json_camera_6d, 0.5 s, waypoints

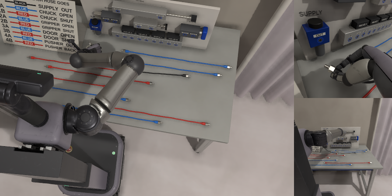R -273 -259 1564, -29 -28 92, 93 -33 19, 4, tips 15 24 105, 14 45 106, 5 38 52, -8 36 47. Base. Camera 2281, -2 -30 -95
{"arm": {"position": [-0.273, -0.259, 1.564], "rotation": [-0.246, -0.902, -0.354, 0.925, -0.327, 0.191], "gripper": 0.004, "thumb": [0.015, 0.024, 0.105], "index": [0.014, 0.045, 0.106], "middle": [0.005, 0.038, 0.052], "ring": [-0.008, 0.036, 0.047]}, "base": [0.000, 0.000, 0.000]}

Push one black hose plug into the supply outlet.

{"arm": {"position": [-0.266, -0.282, 1.553], "rotation": [0.081, -0.941, -0.328, 0.991, 0.039, 0.131], "gripper": 0.000, "thumb": [0.017, 0.037, 0.102], "index": [0.016, 0.033, 0.102], "middle": [0.005, 0.038, 0.052], "ring": [-0.008, 0.035, 0.047]}, "base": [0.000, 0.000, 0.000]}
